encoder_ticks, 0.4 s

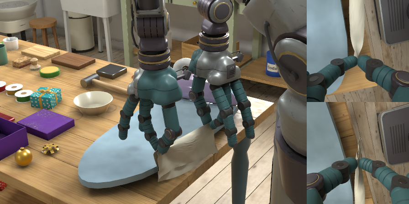R joints -3 37 -10 132 -64 16 -107, 492 -215 145, 3 0 -100, -97 25 -3, 0, tips 0 -15 232, 37 124 232, 0 13 235, -37 125 232. L joints -19 50 -1 116 -42 27 44, 538 -15 145, -3 0 -100, -97 25 3, 0, tips 0 13 232, 37 -124 232, 0 -12 235, -37 -125 232. Torso joints 233. Camera -216 969 866, 56 -71 -43, -80 -60 -4
2012,2474,1938,3552,1318,2227,826,0,0,-15,232,37,124,232,0,13,235,-37,125,232,1828,2621,2038,3373,1572,2360,2551,0,0,13,232,37,-124,232,0,-12,235,-37,-125,232,233

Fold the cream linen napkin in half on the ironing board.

1999,2487,1920,3548,1324,2216,821,0,0,-3,227,37,125,232,0,-5,228,-37,124,232,1828,2630,2034,3369,1569,2354,2552,0,0,2,228,37,-125,232,0,6,227,-37,-124,232,234
